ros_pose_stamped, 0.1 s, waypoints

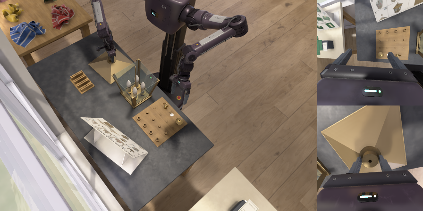R 352 -270 82, 0 0 -100, -37 -93 0, 52. L 450 425 397, 41 22 -88, -27 -90 -35, 110. Base. Camera 1183 762 1725, -40 -26 -88, -64 77 7
right_pose: {position: {x: 0.3517, y: -0.2702, z: 0.0822}, orientation: {x: -0.982, y: 0.187, z: 0.000, w: 0.001}}
right_gripper: {position: 0.0523}
left_pose: {position: {x: 0.4496, y: 0.4246, z: 0.3974}, orientation: {x: -0.956, y: 0.169, z: -0.191, w: 0.149}}
left_gripper: {position: 0.1100}
base: {forward: 0.0000, left: 0.0000, turn_left: 0.000}

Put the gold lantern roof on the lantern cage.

right_pose: {position: {x: 0.3516, y: -0.2704, z: 0.0825}, orientation: {x: -0.982, y: 0.187, z: 0.001, w: -0.001}}
right_gripper: {position: 0.0336}
left_pose: {position: {x: 0.4498, y: 0.4245, z: 0.3974}, orientation: {x: -0.956, y: 0.166, z: -0.190, w: 0.148}}
base: {forward: 0.0001, left: 0.0000, turn_left: 0.000}
